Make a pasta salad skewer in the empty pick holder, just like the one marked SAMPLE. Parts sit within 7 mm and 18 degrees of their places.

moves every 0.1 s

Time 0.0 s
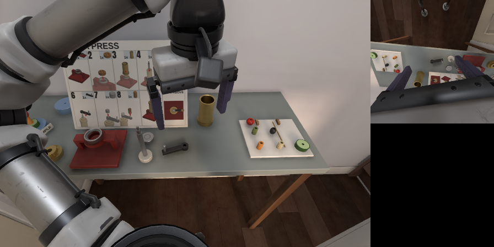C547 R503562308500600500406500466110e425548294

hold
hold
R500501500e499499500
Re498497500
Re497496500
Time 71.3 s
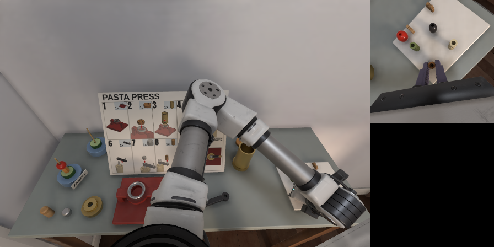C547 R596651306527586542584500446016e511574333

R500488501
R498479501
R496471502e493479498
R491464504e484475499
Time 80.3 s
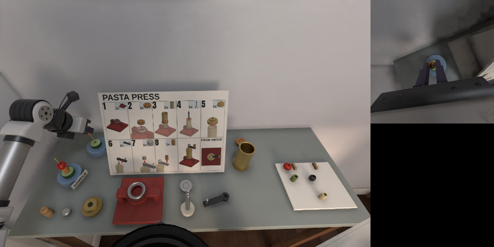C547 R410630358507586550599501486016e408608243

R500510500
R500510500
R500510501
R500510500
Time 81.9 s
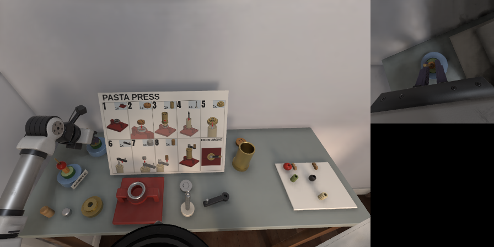C547 R411643358507586550599501486016e410614241

hold
R500501500500500500514
hold
hold
hold
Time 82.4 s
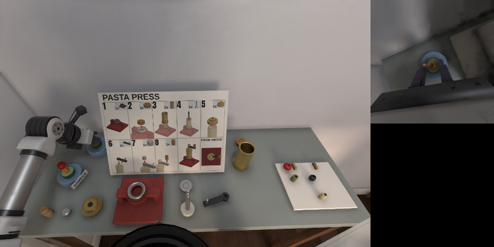C547 R411643358507586550599501486030e410615241

hold
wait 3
R500495500
R500488499
R500478497e497493501
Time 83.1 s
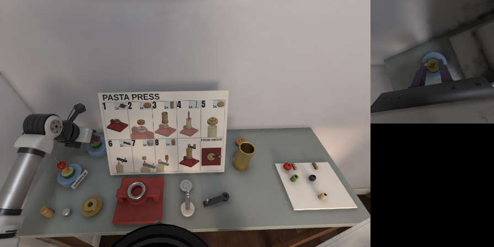C547 R411640358506586550599501486030e410613241

R500470495
R501462492
R502456489
R504453485500501500500
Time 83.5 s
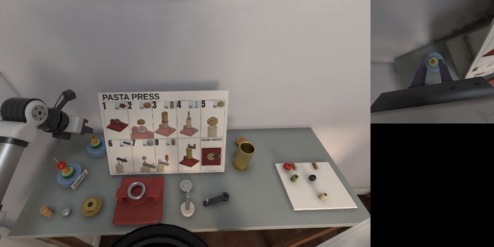C547 R411625354506586550599501486030e407606240

R508455482500502499503
R519461481499503500500
R530469481498503500500
R538477483497504500500
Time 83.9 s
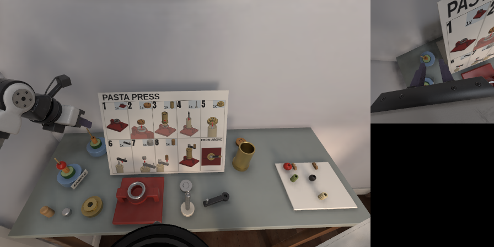C547 R421607345508587549598500482033e405597237

R541482486497504500500
R544486491497505500500
R546488494497506500500
R547491496497506500500
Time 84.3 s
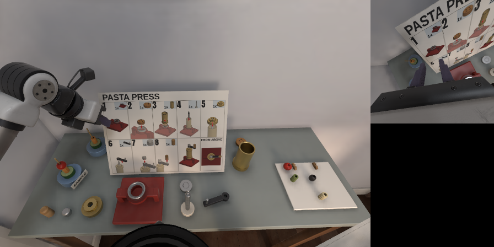C547 R438601342511589545597500476033e404591240

R548492497497507501503e498488523
R549492497497507501500e499487527
R550493497497507501500
R551494498497508500500
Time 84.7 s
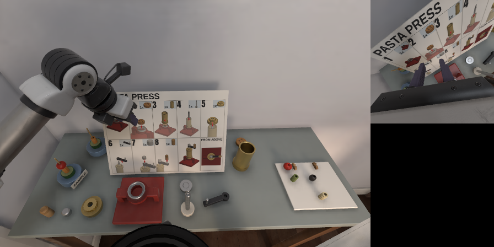C547 R462597340514591539594501465036e404585251

R550495499497508500500
R550495499498508500500
R551496499498508501500
R550497500499508501500
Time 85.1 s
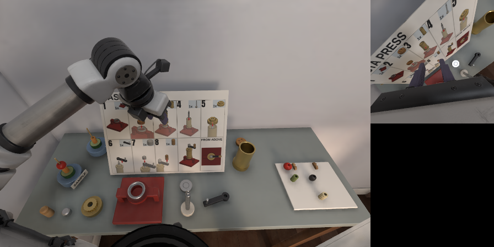C547 R483595340517593534589501454036e406576267

R549498500499509500500
R549499498499509499500e515491539
R549501497500509499500
R549502497501509500500
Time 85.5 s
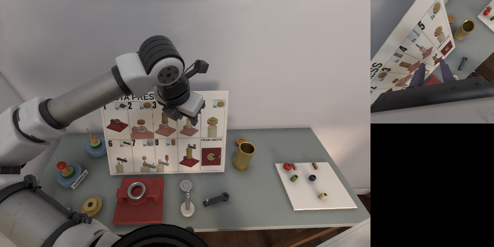C547 R502595339521593531583500444036e413571284

R549502497501509499500
R550502497501510499500
R549503497501510499500
R549505497501510498500
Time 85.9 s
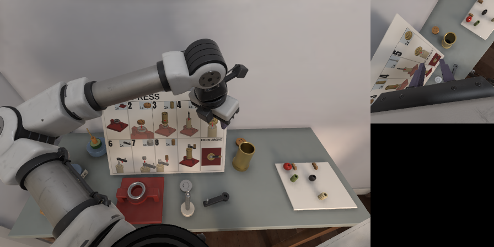C547 R526597337526592529573501431036e424566300

R549506496502510498500e529500533
R548508495502511498500
R548509495502511498500
R548510496501512498500
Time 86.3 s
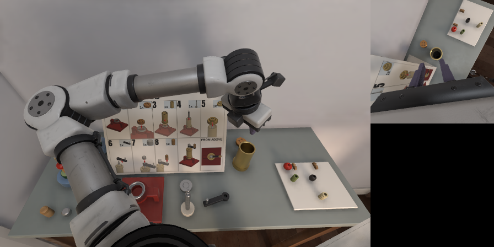C547 R545600336532591527562501422036e437565314

R549510498501512497500
R549512499501513497500
R547513498501513497500
R545518498502514497500
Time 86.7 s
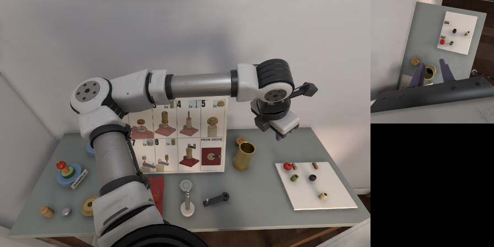C547 R568605335541589520544500410036e453567324

R543523497502514498500
R540527498501514498500
R537530499500513498500
R532533500501513497500
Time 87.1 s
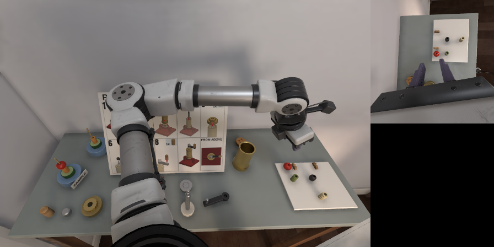C547 R585618334546588512525500403036e467575331

R528535500501512497500
R523533501500511498500
R519529501500509498500
R513522500500507498500
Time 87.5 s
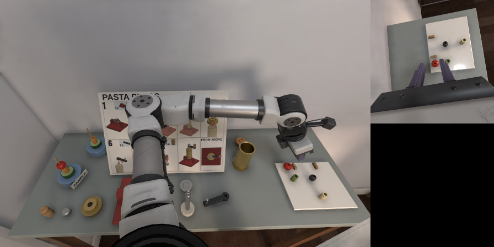C547 R595631334550586505510500400036e474584333

R507515500501504499500
R503507500e503507500
Re502504500
hold
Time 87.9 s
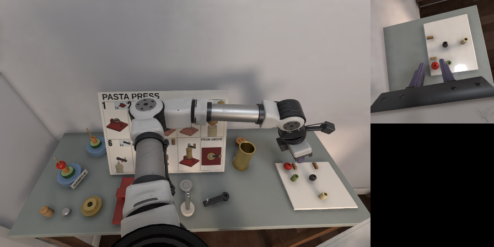C547 R596634334551586504508501400036e476587333

hold
hold
hold
R499502500
R499505500
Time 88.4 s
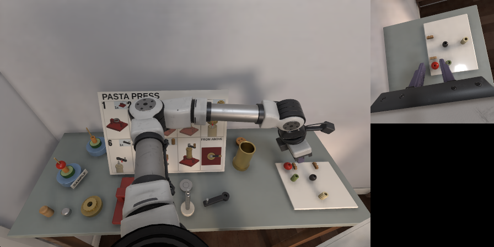C547 R596634334551586504508501400036e476587333

R500509501
R500512501
R500514500
R500516499
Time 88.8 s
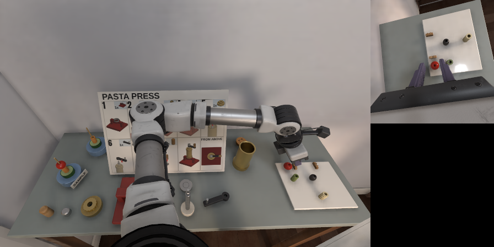C547 R596639334551586504508501400036e475589333

R500516499
R500516499
R500517499
R500516500
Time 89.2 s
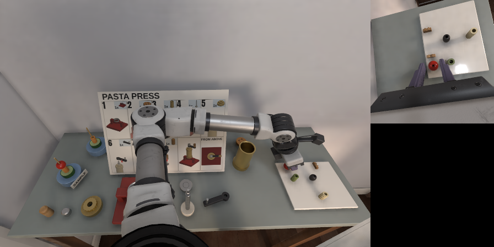C547 R596647333551586504508501400036e476593332

R500514500
R500513501
R500510501
R499506500
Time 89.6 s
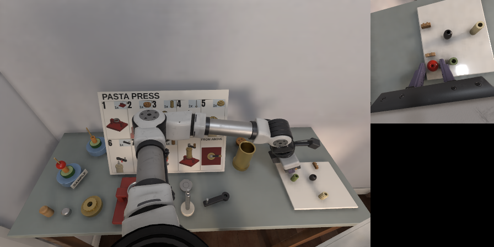C547 R596651334551586504508501400036e476596332

hold
R500501500
hold
hold
R500499500500501500497
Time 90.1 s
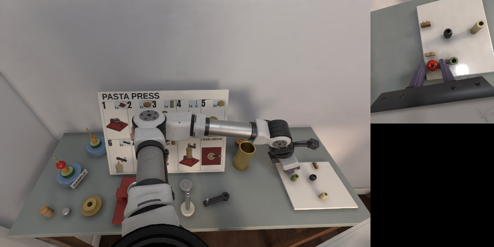C547 R596652334551586504508501400036e475596332

hold
hold
hold
R500500500500500500497
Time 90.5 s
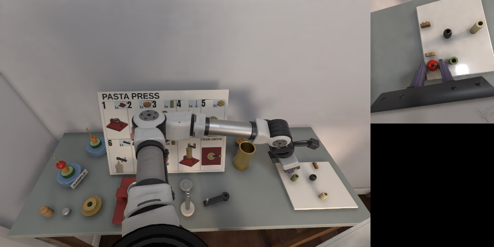C547 R596652334551586504507501400033e475596332

hold
R500500500500500500497
hold
R500500500500500500497
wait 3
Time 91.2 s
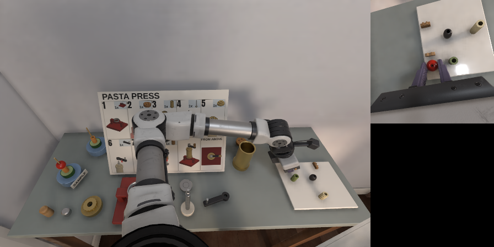C547 R596652334551586504507501400028e475596332

R500495500
R500488500
R500478500
R499470501
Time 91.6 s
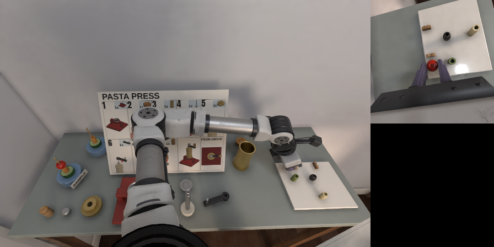C547 R596647334551586504507501400028e475594332

R496462501500499501500
R494457501499498501500
R488456500499495501500
R481458500500492501500
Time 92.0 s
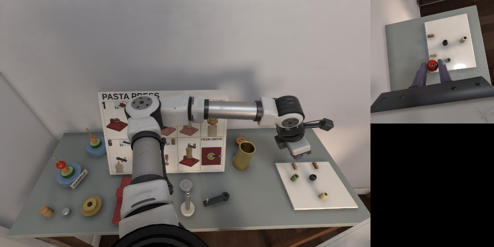C547 R593629334550587505511500401028e473584332

R475460500500489502500
R472462501499487502500
R468466502499487502500
R465470503499486503500
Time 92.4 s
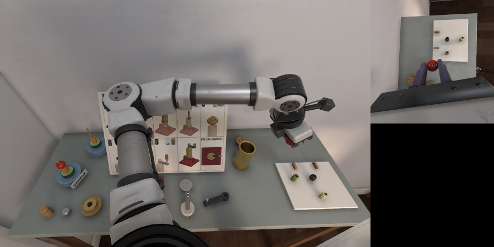C547 R580613334546588514528500404028e464573330

R462475502499485503500e473483488
R459479502499486502500e470488485
R456483502499486502500e466490482
R455486502499487503500
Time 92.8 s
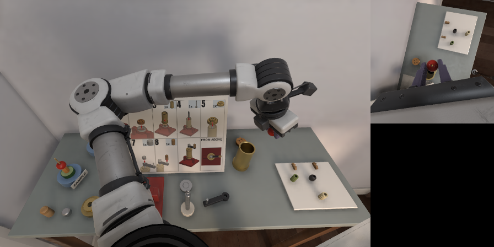C547 R563604335539589522548500412028e451567323

R454488502499488503500
R454490502498488502500
R452492502498489502500
R451493503499489502500
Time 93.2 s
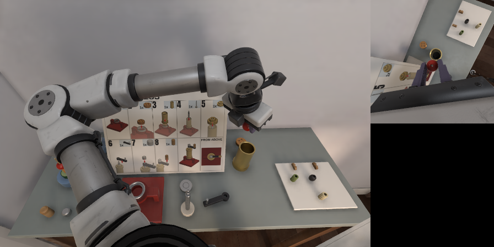C547 R543599336532591526563500422028e436565312

R452493502499490501500
R453494501498490501500
R452494502498490502500e472507468
R451495503499490502500
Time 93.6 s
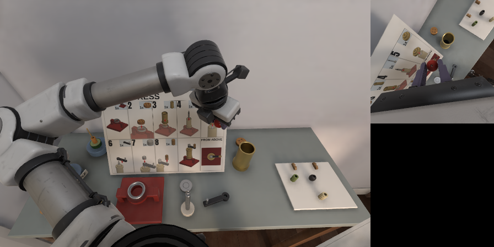C547 R524596337527592529573500432028e422567298

R451496503499490501500
R452497503499491501500
R453499504499491501500
R453501504500491501500
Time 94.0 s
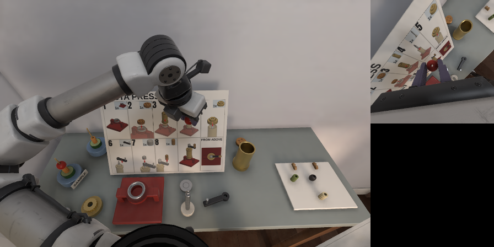C547 R503595338522593531582500443028e412570282

R452502503500491500500
R452503502500492500500
R453503502501492500500
R453504503502492500500e491518466
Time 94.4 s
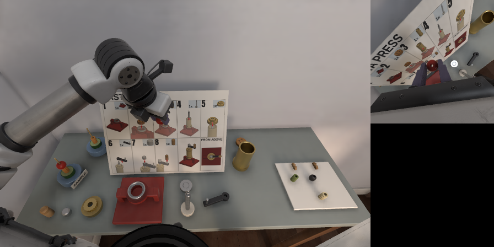C547 R480596339517592534589500455028e406576266

R452504503502492499500
R451505503502492499500
R451507503502493500500
R451508503502493500500
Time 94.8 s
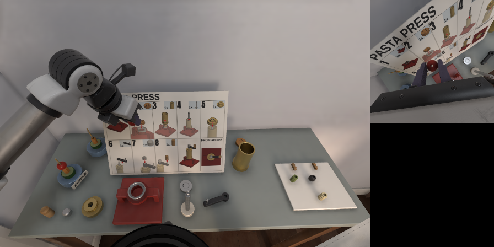C547 R459599341514591539594500465028e404585251

R452508503502493500500
R452508503503493500500
R453510503503494499500
R454512505503494499500
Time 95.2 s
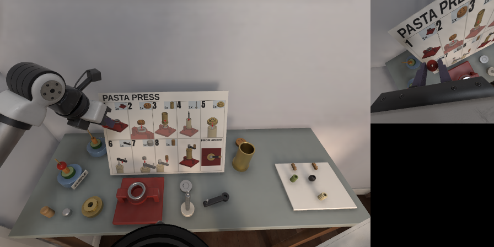C547 R438603342512589544597500474028e404592241

R456514508503494500500
R458516510502494500500e502514493
R462521513502495500500e503518500
R467524515502496500500e503517502
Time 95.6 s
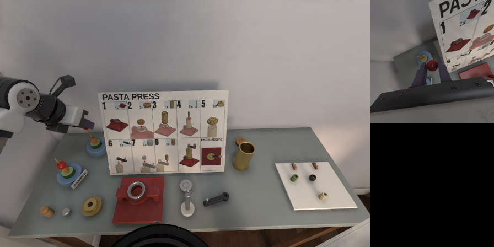C547 R422608345509588547598500482028e405598238

R473525515502497500500
R479523514502498500500
R486516511
R491510508501499501500
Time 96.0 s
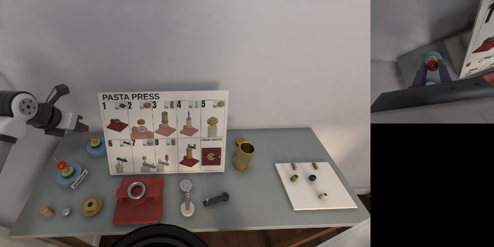C547 R411619352508587550599500485028e406603239

R496505504
hold
hold
hold
R501500501
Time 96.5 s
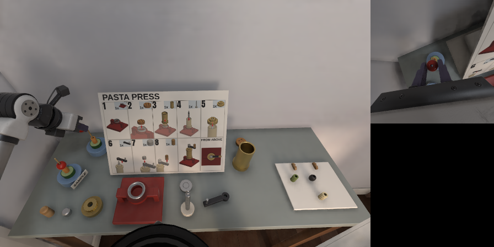C547 R409620353507586550599500486028e406603240

R501500503
R501500505
R501501506
R502501506
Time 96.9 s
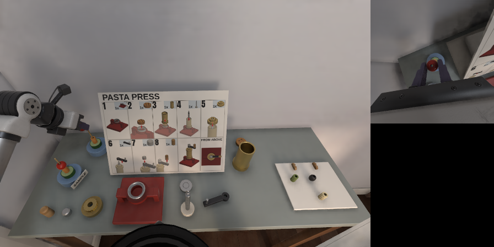C547 R410620355507586550599500486028e406603241

R502502506
R501503506
R501504505
R501503504
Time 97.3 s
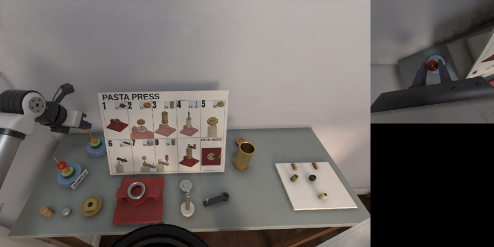C547 R410622357507586550599500486028e406603243

R500502502
R500501501
hold
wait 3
R499500501
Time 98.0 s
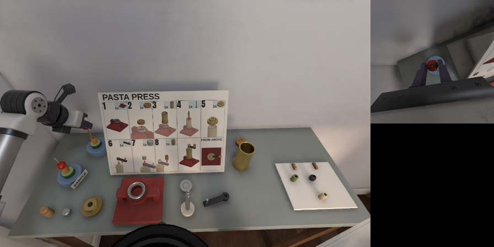C547 R411622358507586550599500486028e406603244

hold
R499500501
hold
R500500501
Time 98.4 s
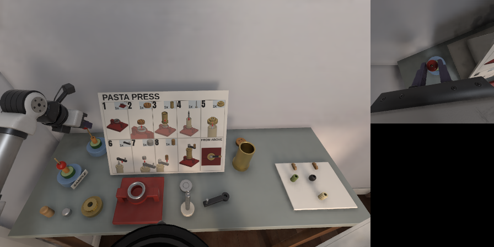C547 R410622358507586550599500486028e406603244

hold
R500500500
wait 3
R500501500
R500502500
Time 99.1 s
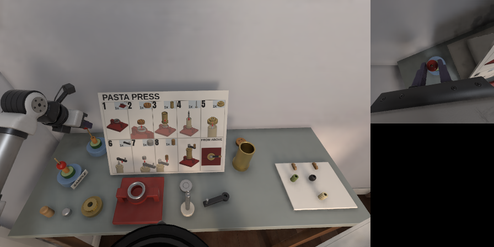C547 R410622359507586550599500486028e406603244

R500502501
R500502501
R501502500
R500503499
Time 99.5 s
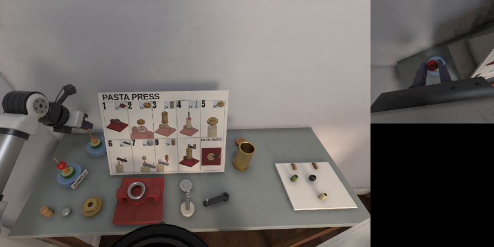C547 R410623359507586550599500486028e406604244

R500503499
R500503500
R500503500
R500503500
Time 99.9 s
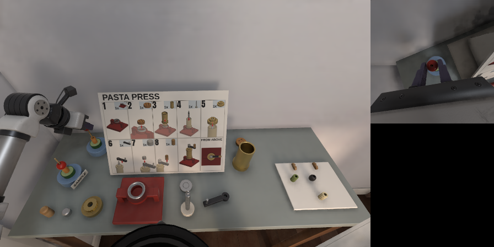C547 R410625359507586550599500486028e407605244

R500502500
R500502500
hold
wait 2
R500501500
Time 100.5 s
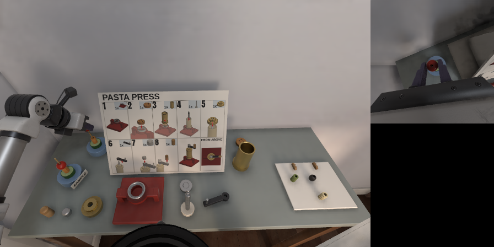C547 R410625359507586550599500486028e407605244

hold
R500503500
R500504501
R500505501
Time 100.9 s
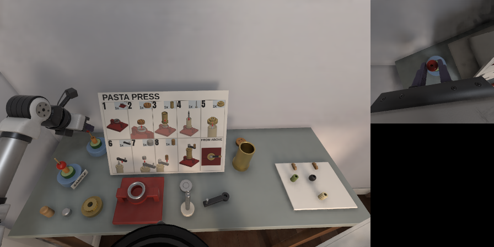C547 R410626359507586550599500486028e407606244

R500505500
R500506499
R500507499
R500508500
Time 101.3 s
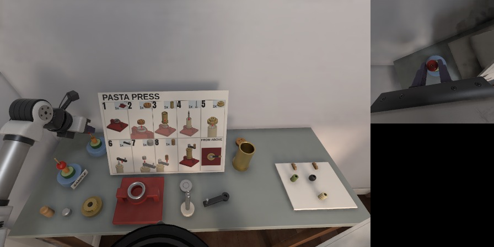C547 R410629359507586550599500486028e407607243

R500508500
R500508499
R501507499
R500507500
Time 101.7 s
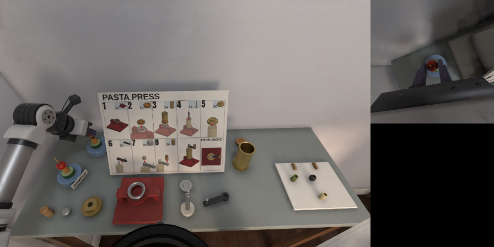C547 R410632358507586550599500486028e408609242

R500507500
R500507499
R500507499
R500506500
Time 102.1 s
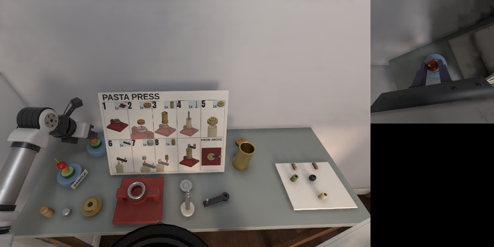C547 R410636358507586550599501486028e409611242

R500504500
R500503500
hold
hold
R500502500500500500516
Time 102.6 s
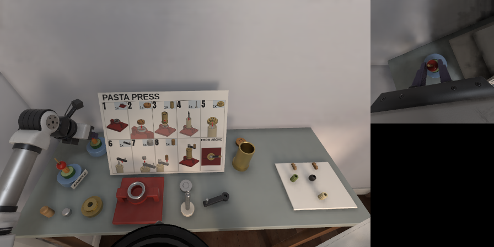C547 R410637358507586551599501486028e409611242

hold
hold
hold
hold
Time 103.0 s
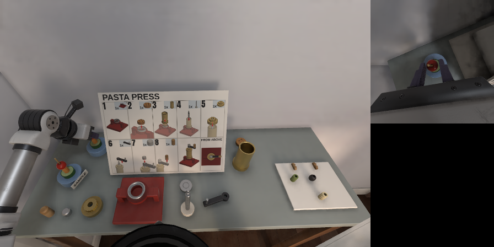C547 R410637358507586551599501486040e409611241

hold
hold
hold
R500496499
R500492498500500500503
